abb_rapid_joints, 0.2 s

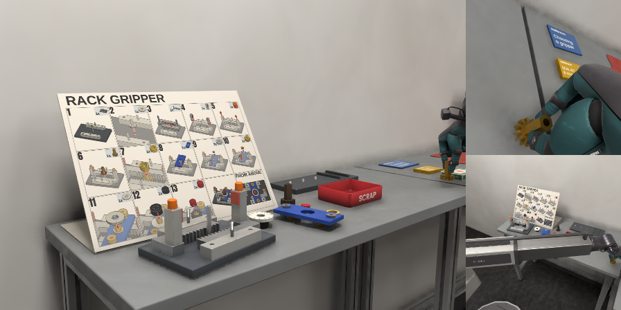R joints 56 83 315 11 -48 -19, 578 -722 59, 0 0 -100, 74 -68 0, 0, tips 15 35 122, 17 60 122, 7 32 69, -8 29 65, -16 31 57. Torso joints 713. Camera 165 490 280, 71 -69 -16, -70 -72 -1
MoveAbsJ [56.4,83.2,314.6,11.4,-47.6,-18.8], vmax, fine, tool0;
g_MoveTo 0.0;
Set_thumb [14.9,35.3,121.6];
Set_index [16.7,59.6,121.8];
Set_middle [7.1,32.4,69.5];
Set_ring [-7.5,28.7,64.6];
Set_little [-16.4,30.9,56.5];
Set_torso [713.2];

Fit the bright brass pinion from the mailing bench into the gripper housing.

MoveAbsJ [55.2,83.3,296.1,11.2,-47.6,-18.5], vmax, fine, tool0;
g_MoveTo 0.5;
Set_thumb [21.4,67.5,104.5];
Set_index [21.9,28.8,107.9];
Set_middle [7.0,32.5,69.5];
Set_ring [-7.9,28.1,63.8];
Set_little [-15.8,30.9,57.1];
